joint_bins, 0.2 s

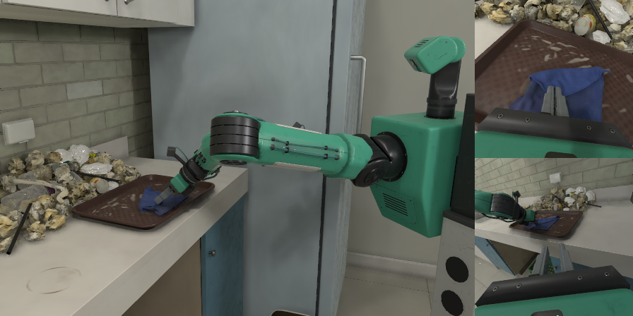R joints 71 1 -80 103 30 -36 -137, 473 322 104, 27 94 -23, 96 -27 0, 20. L joints 29 108 -47 117 -138 60 94, 464 696 28, 45 61 -65, 81 -59 0, 3. Torso joints 540. Camera -737 995 481, 87 -41 -25, -43 -90 0

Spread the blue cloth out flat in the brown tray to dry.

128 128 128 128 128 128 128 46 128 126 149 106 179 136 86 0 128
